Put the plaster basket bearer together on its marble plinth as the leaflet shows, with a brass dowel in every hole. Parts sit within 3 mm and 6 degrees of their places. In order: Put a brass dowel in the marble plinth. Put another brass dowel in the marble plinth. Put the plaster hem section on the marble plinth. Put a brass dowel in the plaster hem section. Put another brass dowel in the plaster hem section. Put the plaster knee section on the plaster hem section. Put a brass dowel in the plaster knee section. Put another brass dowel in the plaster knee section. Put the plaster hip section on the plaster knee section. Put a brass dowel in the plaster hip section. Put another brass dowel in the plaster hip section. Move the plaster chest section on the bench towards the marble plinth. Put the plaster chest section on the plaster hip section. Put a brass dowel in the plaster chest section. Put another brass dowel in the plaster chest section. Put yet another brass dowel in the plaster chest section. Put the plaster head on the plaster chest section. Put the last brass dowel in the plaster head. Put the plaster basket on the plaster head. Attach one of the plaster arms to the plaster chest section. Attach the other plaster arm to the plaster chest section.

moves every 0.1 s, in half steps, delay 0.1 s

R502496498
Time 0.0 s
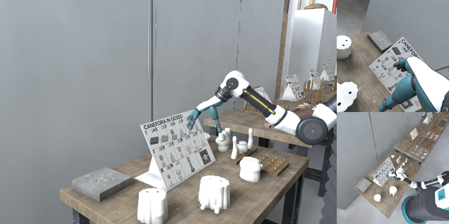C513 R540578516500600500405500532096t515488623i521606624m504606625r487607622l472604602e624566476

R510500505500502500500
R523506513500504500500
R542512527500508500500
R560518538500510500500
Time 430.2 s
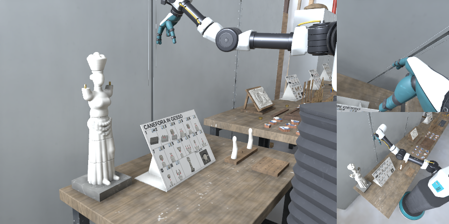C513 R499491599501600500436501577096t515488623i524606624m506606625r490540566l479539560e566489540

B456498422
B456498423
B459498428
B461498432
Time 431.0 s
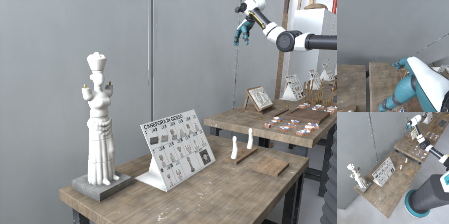C513 R612491660500600499475501597096t515488623i524606624m506606625r490540566l479539560e642489578

B486499474
B492499485
hold
hold
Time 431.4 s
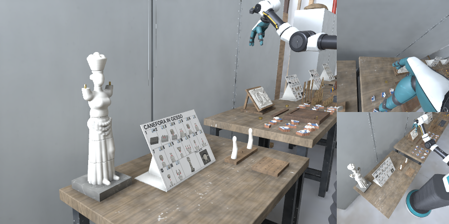C513 R631491665500600499482501598096t515488623i524606624m506606625r490540566l479539560e659488581

hold
hold
hold
hold
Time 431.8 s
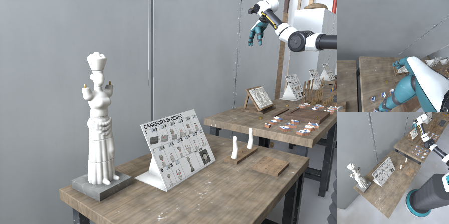C513 R629491665501600499482501598096t515488623i524606624m506606625r490540566l479539560e659488581

hold
hold
hold
hold
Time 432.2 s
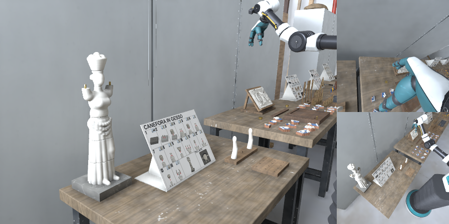C513 R630491665500600499482501598096t515488623i524606624m506606625r490540566l479539560e659488582

hold
hold
R494522494500498498500t500513501i500488501m500491500
R482552493498494498500t500517501i500484501m500487500
R475584490498492496500t500515501i500486501m500487501
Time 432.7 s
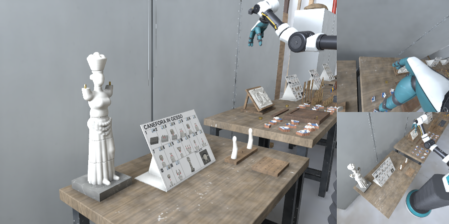C513 R629492665501600499481501598096t515490624i524603625m506605625r490540566l479539560e659490582

R473604488496490494500t500513500i500488500m500487500
R471620484498486494500t500514500i500488500m500488500
R473624482498484496500t500513500i500489500m500488500
R475628478500482496500t500504500i500495500m500488500
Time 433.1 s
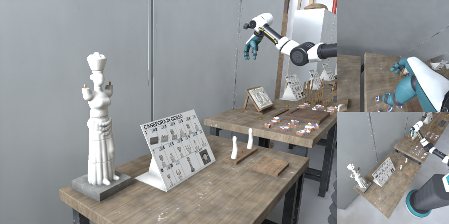C513 R623514664505600498474503596060t515510624i524584625m506587625r490540566l479539560e665505583

R477626477500480498500t500502500i500495500m500495500
R480628469500476500500t500502500i500496500m500495500
R486626465500476502500
R492624459500474504500t500504499m500496499l500500499
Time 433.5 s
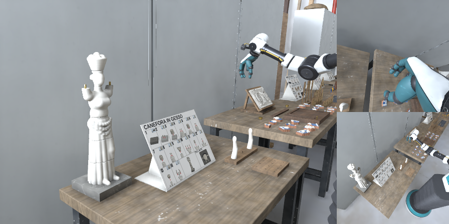C513 R618541659508600499460504592045t515517624i524576625m506577625r490540566l479539560e677521583

R497622454498474504500t500499500m500499500l500501500
R505622448498474504500t499500500l500501500
R512622443498472506500t500499501l500500501
R518616439500472506500
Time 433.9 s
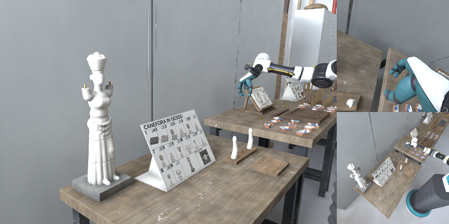C513 R617568650507600499444504583042t515518624i524575625m506574625r490540566l479540559e692529582

R522610435502472506500
R526602435500474508500
R526590439500476508500
R519570459500484504500
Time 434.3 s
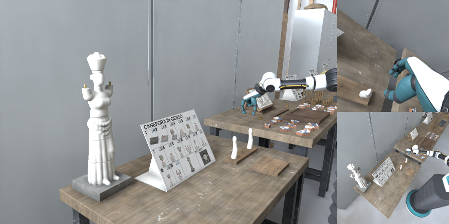C513 R621591638502600500429502570042t515518625i524575625m506575625r490540566l478539560e708534580

R509554477500492502500
R503528490
hold
hold
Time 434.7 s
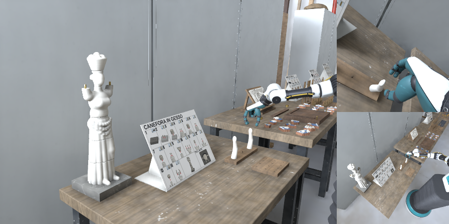C513 R624603632500600500423500564042t515518625i524575625m506575625r490540566l478539560e711538576

hold
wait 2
R498496502
hold
R498496500
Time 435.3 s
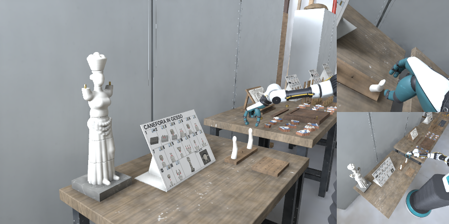C513 R624603632500600500424500564042t515518625i524575625m506575625r490540566l478539560e711539576

hold
hold
R502512498
R504528498500498500500
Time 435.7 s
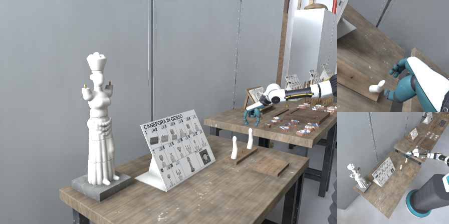C513 R623604633500600500424500564042t515518625i524575625m506575625r490540566l478539560e710539576

R502542498
R500546500
R500552498
R500552498
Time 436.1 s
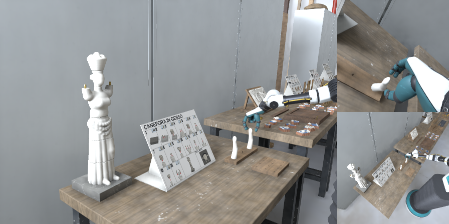C513 R624613633500600500423500564042t515518625i524575625m506575625r490540566l478539560e707544572

R500544496
R500532496
R500516496
hold
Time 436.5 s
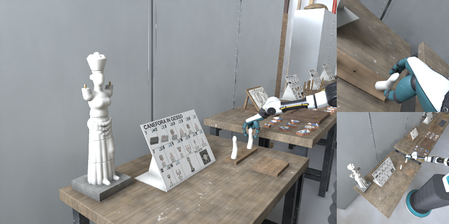C513 R624622633500600500423500564042t515518625i524575625m506575625r490540566l478539560e702549568

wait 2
Rt500507500i500495500m500495500
hold
Ri500495500m500495500
Rt500506500i500495500m500495500
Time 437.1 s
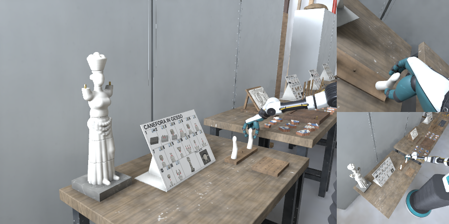C513 R624622633500600500423500564036t515521625i524572626m506572625r490540566l478539560e701549567

Rt500505500i500495500m500495500
Rt500506500i500495500m500495500
Rt500506500i500494500m500495500
Rt500506500i500495500m500495500
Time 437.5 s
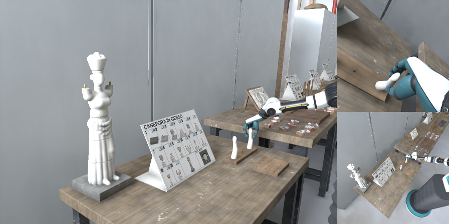C513 R624622633500600500423500564021t515529625i524565626m506565625r490540566l478539560e701549567

Rt500501500i500494500m500499500
Rt500501499
Rt500510497i499497499m500496498r500500499l500500499
Rt501517495i499496498m500493497r500500497l501500497
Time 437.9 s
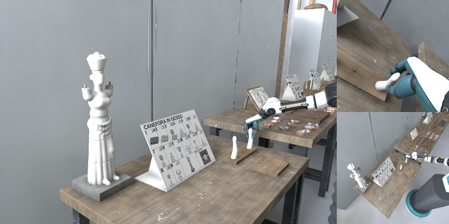C513 R624622633500600500423500564017t515530625i524560626m506563626r490540566l478539560e701549567

Rt501514496i499497498m500494498
Rt501514496i499495498m500493498r500500497l501501497
Ri499494498r500500497l501500497
Rm499492497r500500497
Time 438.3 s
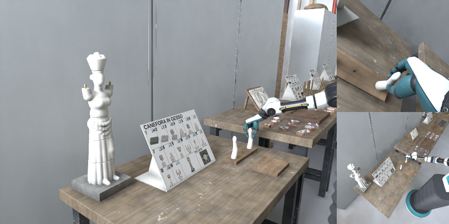C513 R624622633500600500423500564015t515533625i524561625m506563626r490540563l479539557e701549567

Rr500500497l500500498
Rr500500497l500500498
hold
Rr500501498l500501498
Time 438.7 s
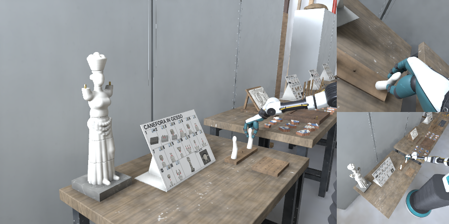C513 R624622633500600500423500564014t515533625i524561625m506563626r491540559l479540554e701549567

hold
R500494498
R500482498r499501499l500501499
R500466498
R500456498
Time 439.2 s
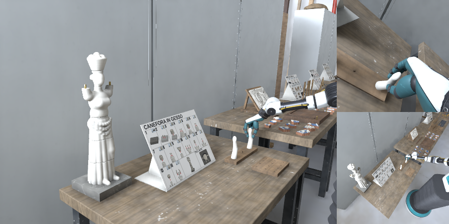C513 R624621633500600500423500564014t515533625i524561625m506563626r490541557l479541552e702549567

R500450498r500501499l500501499
R492442494500502498500t501515495i499493498
R483430487498504496500t502517494m500491496r500502499
R469412478498510494500t502519494i498492497m500490496
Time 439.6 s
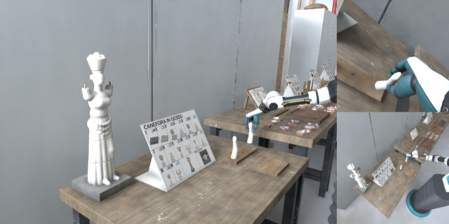C513 R623612633501600500423500564014t515533625i524560625m506563626r490542556l478542551e706545571

R460396471498514494500t502518494
R456382465498516494500
R460376464500518494500
R466374460502520496500
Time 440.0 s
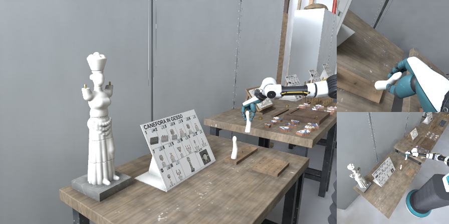C513 R616592628504600499429504571013t516534624i524561625m506563626r490543556l478542551e705540576

R472376458502522498500
R479374455502522500500
R483376455502522502500
R487378453502522504500
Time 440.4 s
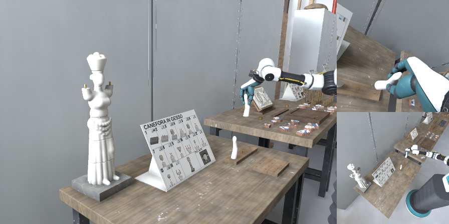C513 R610567619505600500441503581013t516534624i524561625m506563626r490543556l478542551e699537578

R491388453502520504500t500517494i499491497
R496408460500514504500
R500430470500510504500
R501458482500506502500
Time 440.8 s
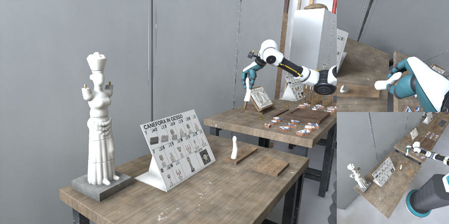C513 R609545611502600501452500588013t515534624i524560625m506563626r490543556l478542551e690536578

hold
hold
hold
hold
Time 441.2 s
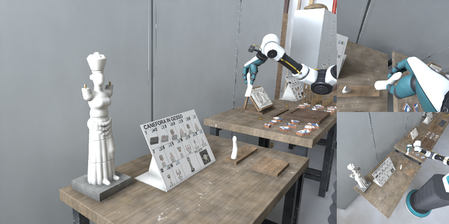C513 R609540609501600501455500589013t515534624i524560625m506563626r490543556l478542551e687536577

hold
R498496496
hold
hold
hold
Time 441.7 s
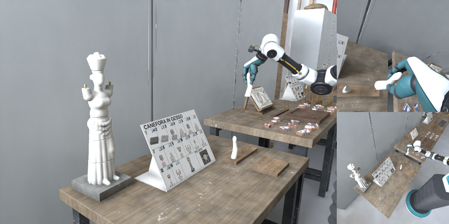C513 R609541609501600501455500589013t515534624i524560625m506563626r490543556l478542551e687536577

B502500502
B507502509
B513504519
B520505530
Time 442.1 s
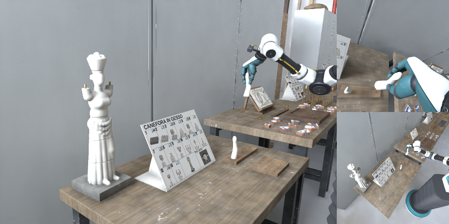C513 R605540607500600501453500588013t515534624i524560625m506563626r490543556l478542551e684536577

R488500495 B527507539
B533509548
B538511555
B542512561
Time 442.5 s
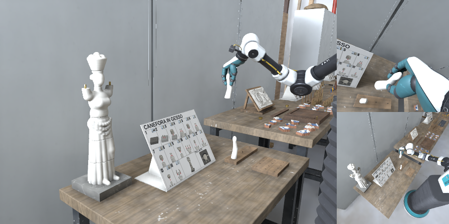C513 R574541593501600501442500581013t515534624i524560625m506563626r490543556l478542551e659537573

B544513565
B546514569
B547515570
B547515569
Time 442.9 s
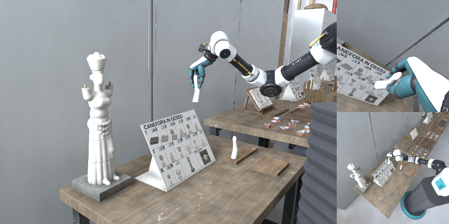C513 R530541562501600501427500568013t515534624i524560625m506563626r490543556l478542551e619536560

B546514568
B543513564
B540512559
B536510553
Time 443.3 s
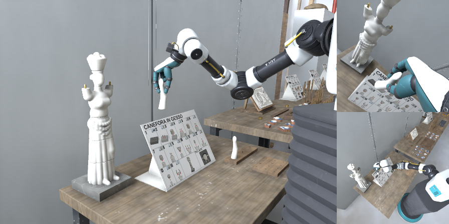C513 R496541527501600501416500554013t515534624i524560625m506563626r490543556l478542551e581536539

B531508545
B525507536
B518505527
B511503517
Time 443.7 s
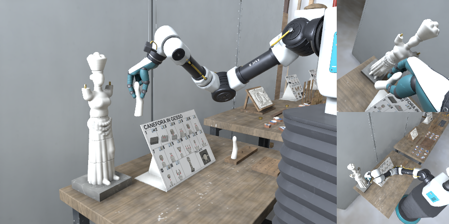C513 R474541494501600501409500540013t515534624i524560625m506563626r490543556l478542551e557536521

hold
hold
hold
hold
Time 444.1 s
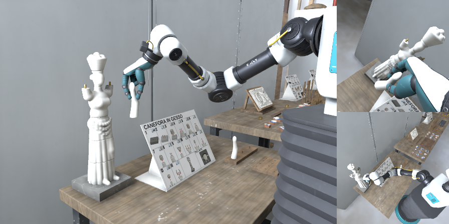C513 R472541490500600501408500539013t515534624i524560625m506563626r490543556l478542551e553535517

Rm500489495
hold
hold
hold
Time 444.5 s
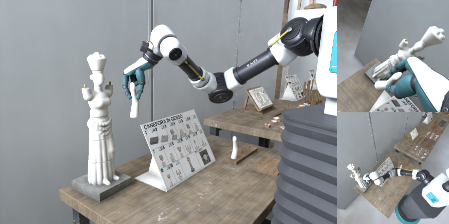C513 R472541490500600501408500539013t515533624i524560625m506563625r490543556l478542551e552536516

hold
R491482517502506500500
R478466539504512498500
R464446562506518496500
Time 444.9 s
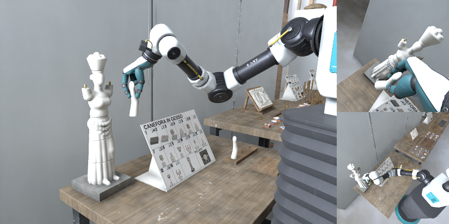C513 R471539492500600502409500541013t515533624i524560625m506563625r490543556l478542551e552536515

R457432578506524494500
R458422590506528494500
R464420596506530494500
R472422602504524494500
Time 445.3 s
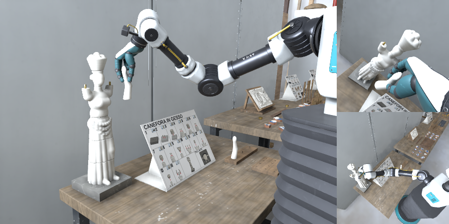C513 R462526509505600505417502556013t515533624i524560625m506563625r490543556l478542551e542528509

R476428605502516496500
R472438600
R465450584500500504500
R453460553498492508500
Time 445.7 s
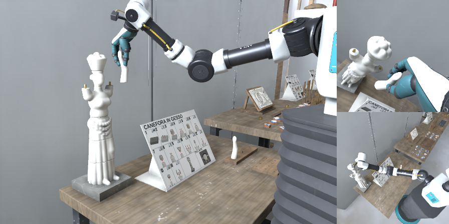C513 R456514527509599505423504564013t515533624i524560625m506563625r490543556l478542551e534514505

R444468527495488510500
R446478503497484512500
R456490491499486510500
R475510488500490508500
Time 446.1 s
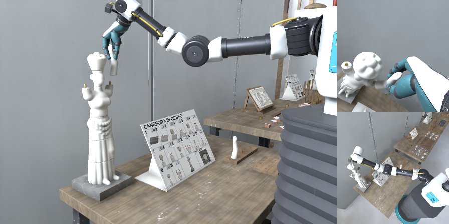C513 R444508535503600501418502557013t515533624i524560625m506563625r490543556l478542551e528501499

R490524493
R502520500
hold
R504496498
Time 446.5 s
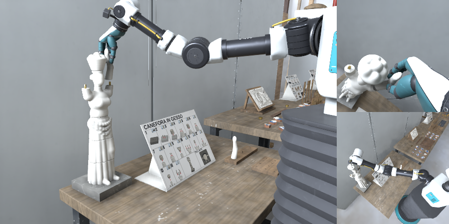C513 R441512534501600501416500554013t515533624i524560625m506563625r490543556l478542551e529502499

hold
R504496496
R506498498
R510502501
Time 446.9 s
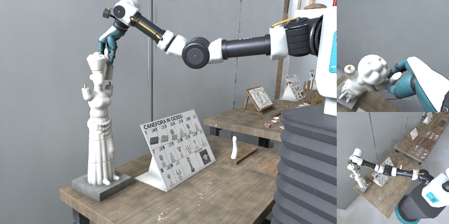C513 R441512533500600501416500554013t515533624i524560625m506563625r490543556l478542551e529502499

R510504503
R508506502
R506508500
R504508496
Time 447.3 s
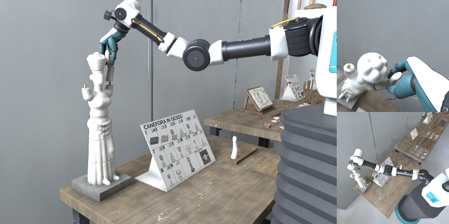C513 R441514534501600501416500555013t515533624i524560625m506563625r490543556l478542551e529504500

R504506494
R504506492
R506504492
R506504494
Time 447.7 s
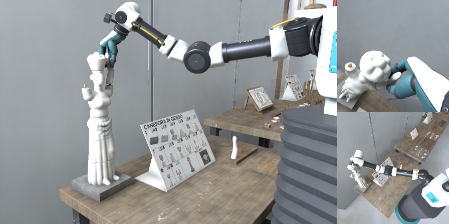C513 R441516533500600501416500555013t515533624i524560625m506563625r490543556l478542551e530506501

R506506496
R506508498
R506508498
R506508498
